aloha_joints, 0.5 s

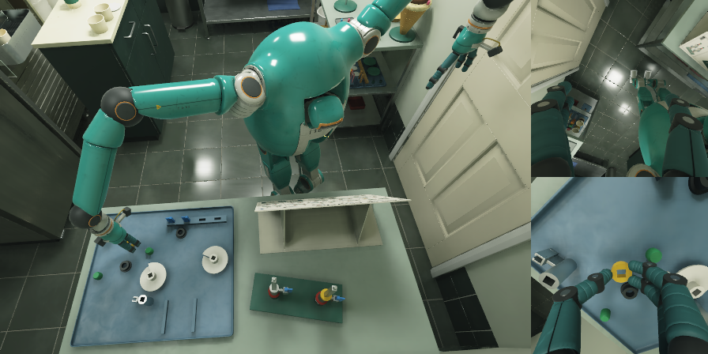R joints 68 120 -127 73 145 -48 -92, 81 -764 57, 0 0 -100, 88 48 0, 21, tips 0 -18 145, 12 20 147, -12 19 146. L joints 9 133 20 115 -43 88 -56, 300 321 360, 0 0 -100, 0 -100 0, 126, tips 0 75 145, 12 -74 147, -12 -74 147. Torso joints 485. Base. Camera 584 -516 939, -44 26 -86, 55 83 -3
[0.152, 2.314, 0.358, 2.009, -0.759, 1.528, -0.973, 1.00, 0.000, 0.075, 0.145, 0.012, -0.074, 0.147, -0.012, -0.074, 0.147, 1.190, 2.089, -2.210, 1.271, 2.533, -0.845, -1.604, 0.17, 0.000, -0.018, 0.145, 0.012, 0.020, 0.147, -0.012, 0.019, 0.146, 0.485, 0.000, 0.000, 0.000]

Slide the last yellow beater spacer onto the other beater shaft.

[0.152, 2.314, 0.358, 2.009, -0.759, 1.527, -0.973, 1.00, 0.000, 0.075, 0.145, 0.012, -0.074, 0.147, -0.012, -0.074, 0.147, 1.138, 2.230, -1.832, 1.475, 2.214, -1.012, -1.327, 0.05, 0.000, -0.006, 0.140, 0.012, 0.009, 0.143, -0.012, 0.010, 0.143, 0.485, 0.000, 0.000, 0.000]
